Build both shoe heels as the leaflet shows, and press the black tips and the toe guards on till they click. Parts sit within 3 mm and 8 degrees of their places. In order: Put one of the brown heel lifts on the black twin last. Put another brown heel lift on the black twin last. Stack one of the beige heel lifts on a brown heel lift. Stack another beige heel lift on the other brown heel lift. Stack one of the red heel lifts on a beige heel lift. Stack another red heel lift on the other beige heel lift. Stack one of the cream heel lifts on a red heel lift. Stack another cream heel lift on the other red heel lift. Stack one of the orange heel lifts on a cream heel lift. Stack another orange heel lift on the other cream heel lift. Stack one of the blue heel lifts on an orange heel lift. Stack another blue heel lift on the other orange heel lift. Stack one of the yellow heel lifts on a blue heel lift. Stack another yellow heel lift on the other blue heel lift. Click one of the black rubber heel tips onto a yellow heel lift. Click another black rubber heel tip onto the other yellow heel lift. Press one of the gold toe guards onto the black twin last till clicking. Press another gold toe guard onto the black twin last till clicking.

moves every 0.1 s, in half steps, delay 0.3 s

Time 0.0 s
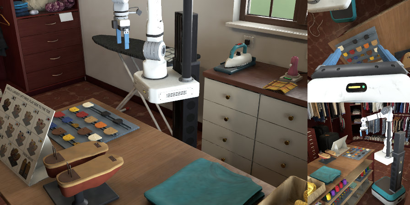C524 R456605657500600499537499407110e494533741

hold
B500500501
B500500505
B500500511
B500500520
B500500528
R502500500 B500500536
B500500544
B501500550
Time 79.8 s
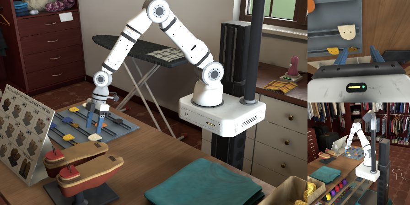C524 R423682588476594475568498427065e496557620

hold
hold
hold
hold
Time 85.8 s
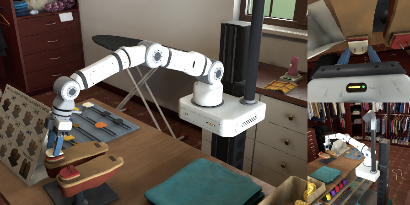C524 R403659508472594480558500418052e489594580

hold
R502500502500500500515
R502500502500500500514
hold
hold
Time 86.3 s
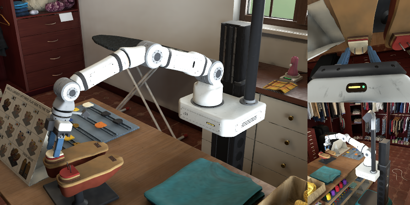C524 R403660508472594480558500418052e489594580

hold
hold
R504490504
R509472512
R526458535502500498500
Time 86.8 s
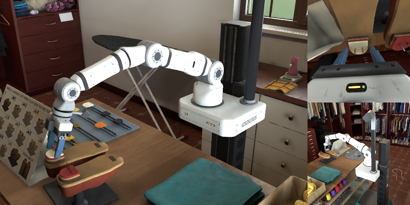C524 R403660508472594480558500418066e489594580

R548458567508502494500
R566468594511504487500
R572480608515506481500
R573494614517508479500
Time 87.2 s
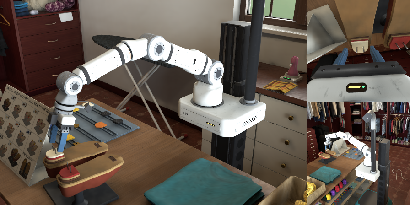C524 R407655513473594481558500418066e492587582

R569502618517508479500
R565506620515510481500
R559510623513512483500
R551514623511510483500
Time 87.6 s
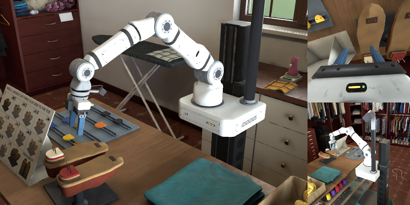C524 R421652535484598492554502416066e500568593

R547516623507506482500
R541520624503502482500
R535522626499500482500
R527522625497500484500
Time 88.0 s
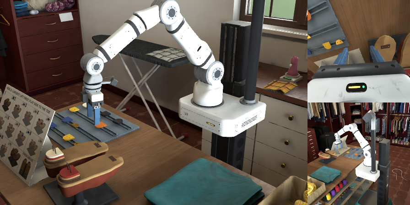C524 R433654560495600500548502412066e505556604

R519524625493500484500
R511526624489498487500
R503526622487498491500
R495528620486500495500
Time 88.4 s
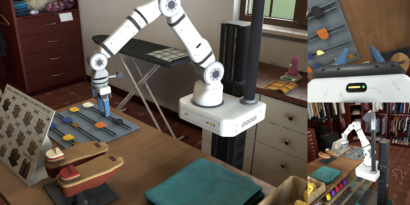C524 R440659585506600498548495412066e507551616

R487528621484500499500
R479530619482500503500
R473530618482500507500
R465530614485498511500
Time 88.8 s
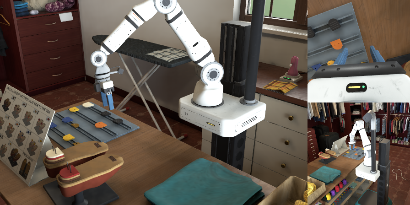C524 R440665611512599488548484414066e505549629

R457530615487496515500
R448532613487496519500
R444532611489496523500
R438532608493494524500
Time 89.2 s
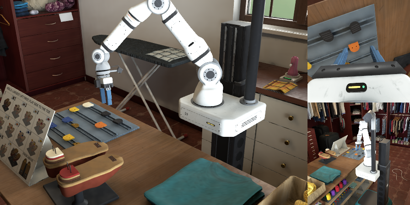C524 R433671635506597476550476417066e499552643

R434530606498494526500
R428530604500492526500
R424530603502492526500
R423530597504494526500
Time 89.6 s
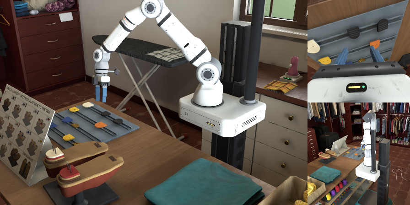C524 R421677658492595469557479421066e493559657

R425528588506494526500
R436524574507494522500
R453518551507494516500
R472510528505496510500
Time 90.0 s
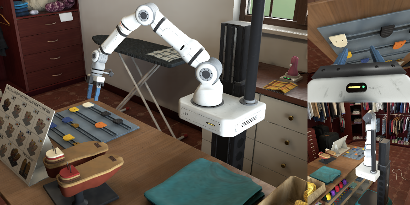C524 R406683679477592469564490424066e487570669

hold
hold
R500498498
hold
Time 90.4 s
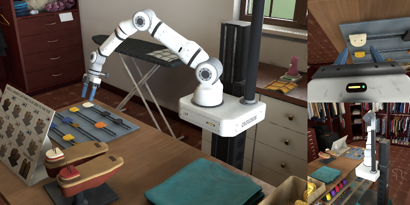C524 R397687689469591471567500426066e483578675

hold
R500514498
R500528496
R500534496
R500530498500500502500
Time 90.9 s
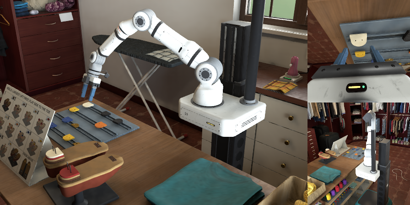C524 R397687689469591472567500426066e483578675

R500524498
R500518500
hold
hold
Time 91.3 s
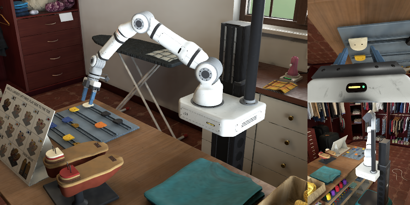C524 R397692688469591472567500426066e481581676

hold
R500500500
R500500500500500500460
R500500500500500500460
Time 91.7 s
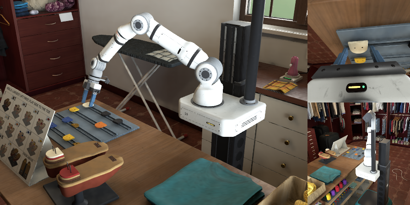C524 R397695688468590472567500426066e480582676

R500500500500500500460
R500500500500500500460
R500500500500500500460
R500500500500500500490
R500496498500500500490
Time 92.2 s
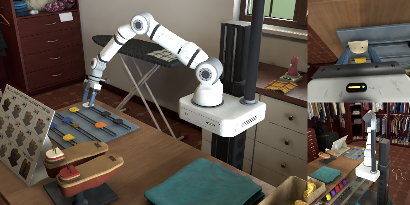C524 R397695688468590472567500426052e480582676

R502478494500500500490
R501454486
R504428462502496504500
R506416434502490506500
R511418409502488504500
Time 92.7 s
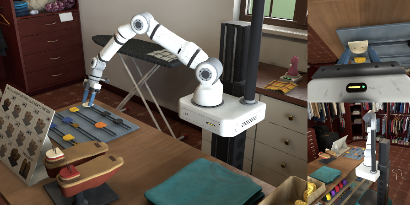C524 R397693688468590472567500426052e481581675

R514430395500488500500
R515442385498490496500
R517448381498492492500
R517456379497492490500
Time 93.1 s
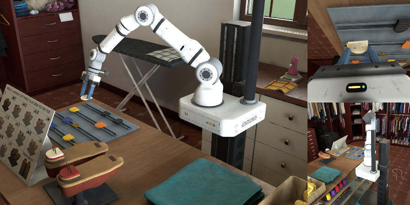C524 R399678676467590472571504429052e487569667

R517462379499492490500
R517466377499494490500
R517468375499496490500
R517470375501498490500
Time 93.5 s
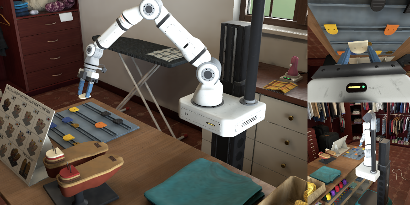C524 R402667651473591469575500434052e492560654

R519474375503498490500
R517476375503498490500
R517478377503500490500
R517482377506500492500
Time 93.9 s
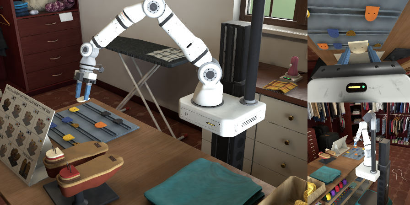C524 R406660625480593469577495436052e495556642

R517482375506502494500
R517484375506504494500
R517486375508504496500
R515488375508504498500
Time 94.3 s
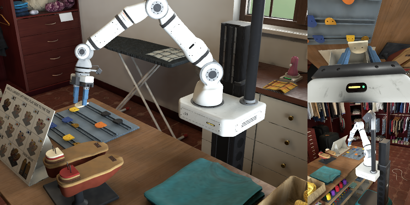C524 R409656599487595472577492436052e497555630

R515488375506506500500
R515488375506508502500
R515490375506508504500
R515492373504508504500
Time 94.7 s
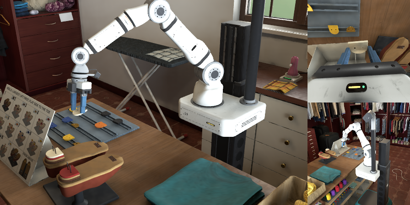C524 R413653573490597478575493434052e497558616

R513492373502510506500
R513492373500510508500
R513494373499510510500
R513498373497510510500
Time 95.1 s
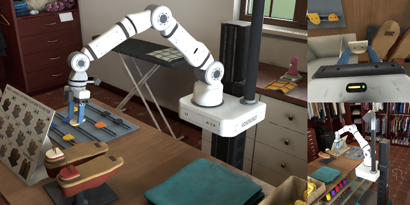C524 R416651547487598483571497429052e498563603

R513498371495508510500
R512500369493508512500
R513500371491508515500
R511504379489508515500
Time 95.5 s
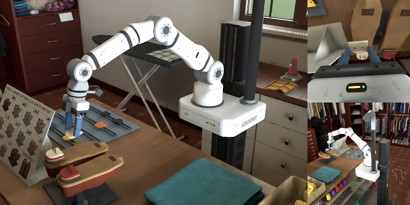C524 R418650520480597484565501424052e498572588

R510504391487506513500
R507506417488504509500
R505504446490504507500
R500502474
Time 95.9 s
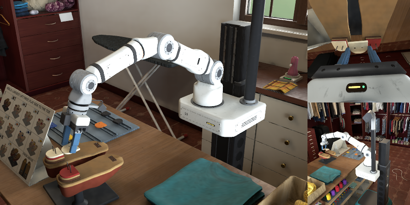C524 R421650494471594480560502420052e500587574

hold
hold
R500498500
hold
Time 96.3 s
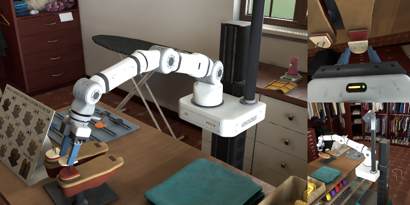C524 R422651481466591476558500418052e501596568

hold
R500504502
R502510502
R502514502
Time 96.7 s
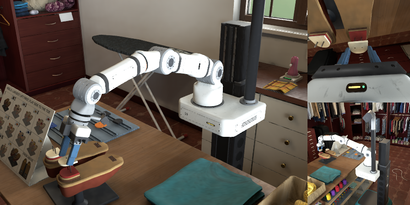C524 R422651481466591475558500418052e500597568

R500516500
R500518500
R500522500
R502526500
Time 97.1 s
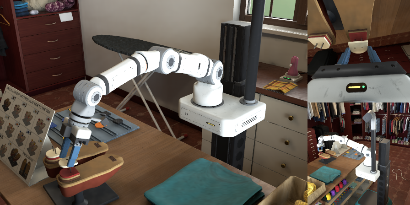C524 R422653481466591475558500418052e501596568

R502526500
R500520502
R500512502
R500506502
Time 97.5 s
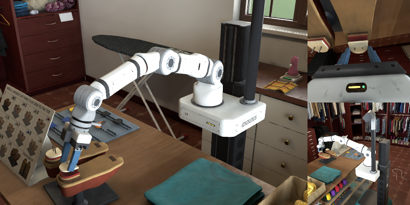C524 R422657481466591475558500418052e500597567

hold
hold
hold
R502500500500500500514
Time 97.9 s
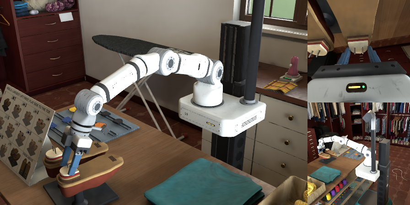C524 R422660481465591475558500418052e500598567

R502500500500500500511
hold
hold
hold
hold
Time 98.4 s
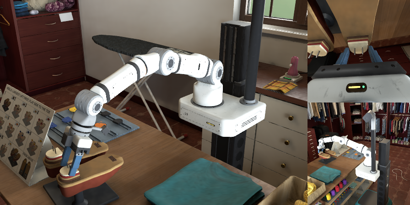C524 R422660481466591475558500418062e500598567

R500486502
R500464506
R500440526
R499428556
R501436590502500498500
R503460616506496492500
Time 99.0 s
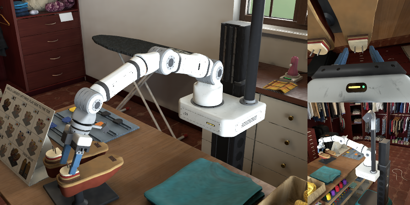C524 R422657481466591475558500418063e501596568

R506488630507492488500
R504506634507490488500
R504518634505488488500
R506526632503488488500
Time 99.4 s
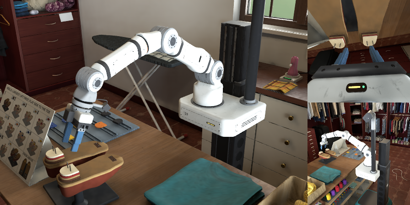C524 R422646498468592476559500419063e503577579

R504532630501488490500
R503534628498488492500
R503538628496488494500
R503540628496490496500
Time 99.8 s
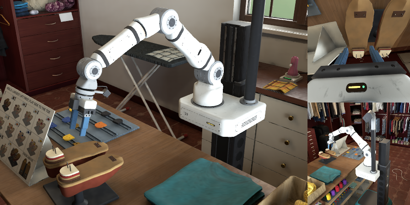C524 R423649526477595477565497424063e504563595

R503542626498492498500
R501544624498494500500
R501546624498496502500
R501548624498498504500
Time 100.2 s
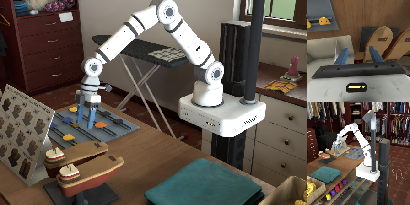C524 R424657552483595473571493430063e504556608

R501548624500500506500
R501550622500502506500
R499552622502504504500
R499554624504506504500
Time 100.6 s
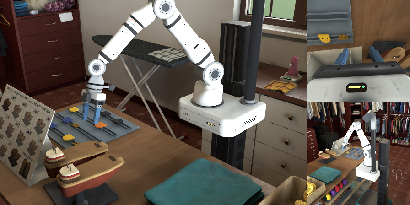C524 R424666578482594470573492432063e502553620

R501552620506508504500
R501548614506510504500
R501540594506508502500
R500530568504506502500
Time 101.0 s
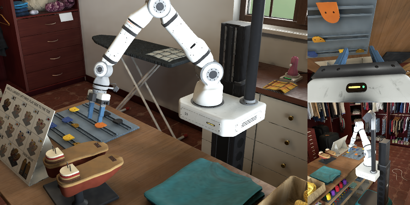C524 R424677604478593472572496430063e498554630

R500518540
hold
R500502504502500500500
hold
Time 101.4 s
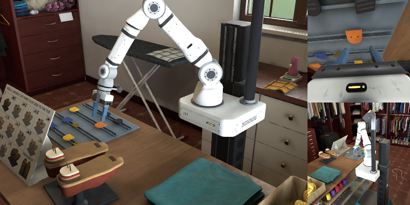C524 R424686623475594476568499426063e494557639

hold
hold
R500512500
R500528502
